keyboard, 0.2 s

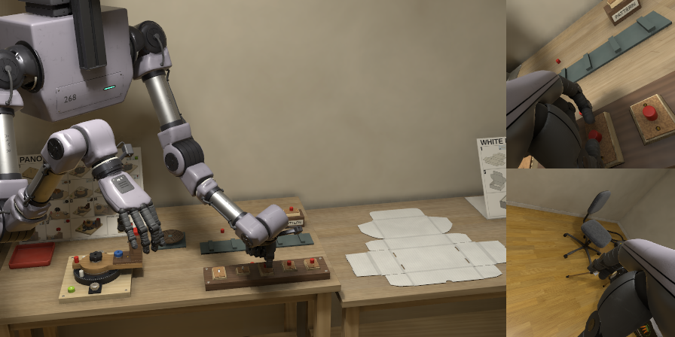R -254 637 1182, 0 100 0, 76 0 -65, 96, tips 15 -12 123, 26 105 124, 5 106 125, -16 106 122, -40 102 103. L 14 994 1647, 0 100 0, 31 0 -95, 9, tips 15 -29 109, 22 -63 110, 5 -43 73, -11 -40 66, -27 -38 59. Base. Camera 1879, -1 38 92, 100 2 0

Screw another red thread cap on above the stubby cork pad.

L> r7 thumb 0 1 0 index 0 -1 0 middle 0 1 1
